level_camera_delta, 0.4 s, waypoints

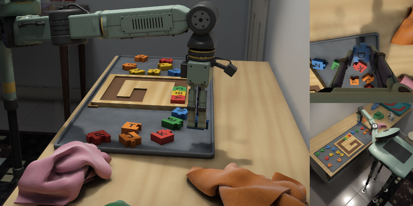R 114 431 1102, 0 100 0, -25 0 -97, 42. Base. Camera 517, 0 34 94, 100 -1 0

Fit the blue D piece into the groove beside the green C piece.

R495501603501452500491 B500500500
